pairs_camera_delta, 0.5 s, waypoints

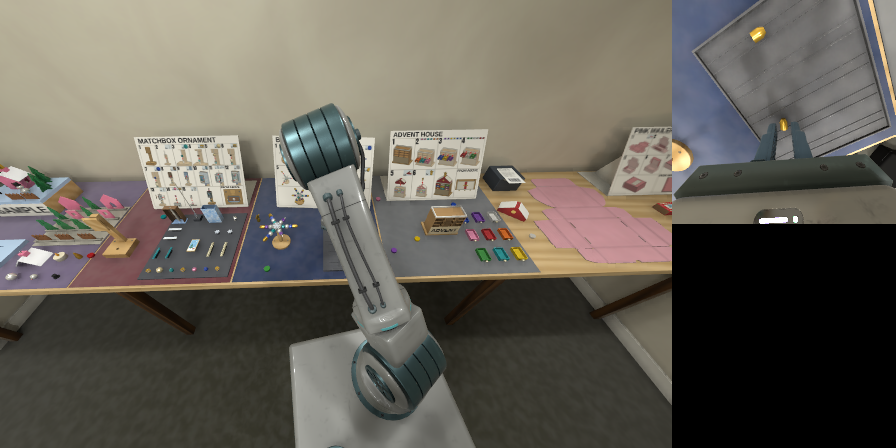R 8 66 833, 0 67 75, 93 28 -25, 20. Base. Camera 713, 0 -66 -75

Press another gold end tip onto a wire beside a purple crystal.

position x=-1 y=+5 z=+6 rotation rx=+0.0 ry=-0.1 rz=-0.2 | base forward=+0 left=+0 turn_left=+0.0
